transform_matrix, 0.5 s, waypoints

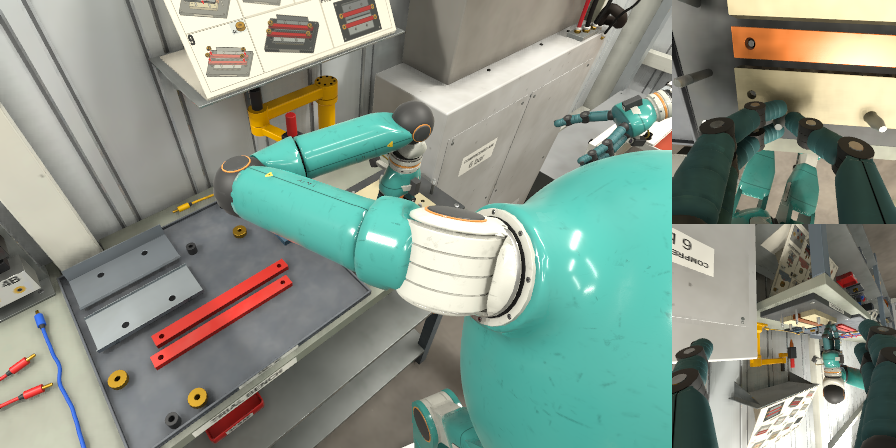R 398 -284 151, 26 79 -56, -95 31 0, 126, tips 0 -75 146, 12 74 147, -12 74 147. L 365 150 63, -2 5 -100, 37 -93 -6, 0, tips 0 9 144, 12 -6 146, -12 -7 146. Base. Camera -146 431 683, 64 -20 -74, -29 -96 0
right matrix: -0.174 -0.950 0.259 0.398 -0.528 0.312 0.790 -0.284 -0.831 0.000 -0.556 0.151; gripper: 0.126; thumb: 0.000 -0.075 0.146; index: 0.012 0.074 0.147; middle: -0.012 0.074 0.147
left matrix: 0.928 0.372 -0.025 0.365 0.373 -0.927 0.052 0.150 -0.004 -0.057 -0.998 0.063; gripper: 0.000; thumb: 0.000 0.009 0.144; index: 0.012 -0.006 0.146; middle: -0.012 -0.007 0.146
base: 0.000 0.000 0.000

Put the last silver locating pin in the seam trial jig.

right matrix: -0.175 -0.950 0.257 0.398 -0.528 0.311 0.790 -0.284 -0.831 0.003 -0.556 0.151
left matrix: 0.928 0.372 -0.024 0.365 0.373 -0.927 0.052 0.150 -0.003 -0.057 -0.998 0.060; thumb: 0.000 0.004 0.142; index: 0.012 -0.003 0.144; middle: -0.012 -0.003 0.144
